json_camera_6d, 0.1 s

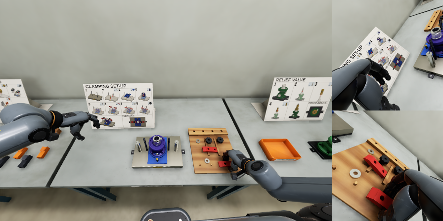R 326 280 646, 0 68 73, -2 -73 68, 35, tips 16 21 124, 26 72 125, 6 73 125, -13 40 67. L -346 93 550, 0 68 73, -47 64 -60, 57, tips 17 -10 124, 27 -84 125, 6 -84 125, -13 -40 67. Base. Head -4 47. Camera 688, 0 -68 -73
{"right": {"position": [0.326, 0.280, 0.646], "rotation": [-1.000, 0.017, -0.013, -0.021, -0.729, 0.684], "gripper": 0.035, "thumb": [0.016, 0.021, 0.124], "index": [0.026, 0.072, 0.125], "middle": [0.006, 0.073, 0.125], "ring": [-0.013, 0.040, 0.067]}, "left": {"position": [-0.346, 0.093, 0.550], "rotation": [0.882, 0.343, -0.323, -0.471, 0.643, -0.604], "gripper": 0.057, "thumb": [0.017, -0.010, 0.124], "index": [0.027, -0.084, 0.125], "middle": [0.006, -0.084, 0.125], "ring": [-0.013, -0.040, 0.067]}, "base": [0.000, 0.000, 0.000], "head": [-0.064, 0.819]}

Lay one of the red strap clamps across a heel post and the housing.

{"right": {"position": [0.326, 0.280, 0.646], "rotation": [-1.000, 0.017, -0.013, -0.021, -0.729, 0.684], "gripper": 0.026, "thumb": [0.016, 0.024, 0.124], "index": [0.025, 0.066, 0.125], "middle": [0.006, 0.067, 0.125], "ring": [-0.013, 0.040, 0.067]}, "left": {"position": [-0.346, 0.093, 0.550], "rotation": [0.882, 0.343, -0.323, -0.471, 0.643, -0.604], "gripper": 0.057, "thumb": [0.017, -0.009, 0.124], "index": [0.027, -0.084, 0.125], "middle": [0.006, -0.084, 0.125], "ring": [-0.013, -0.040, 0.067]}, "base": [0.000, 0.000, 0.000], "head": [-0.065, 0.819]}
